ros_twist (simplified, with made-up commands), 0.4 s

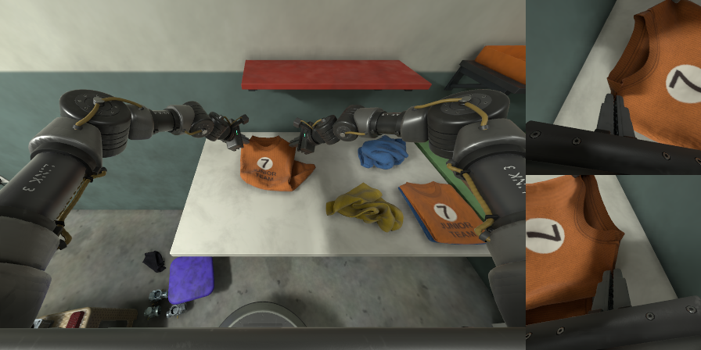R 757 -129 881, 54 45 -71, 84 -21 50, 3. L 775 72 882, 54 -44 -71, -84 -22 -50, 3. Base. Head 0 49. Camera 129 0 1394, 66 0 -75, 0 -100 0

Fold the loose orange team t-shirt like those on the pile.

right_twist: {linear: {x: -0.099, y: -0.002, z: 0.152}, angular: {x: -0.10, y: -0.20, z: 0.13}}
right_gripper: {position: 0.003}
left_twist: {linear: {x: -0.108, y: 0.000, z: 0.147}, angular: {x: 0.09, y: -0.21, z: -0.13}}
left_gripper: {position: 0.002}
cmd_vel: {linear: {x: 0.000, y: 0.000}, angular: {z: 0.000}}
head: {pan: 0.00, tilt: 0.00}
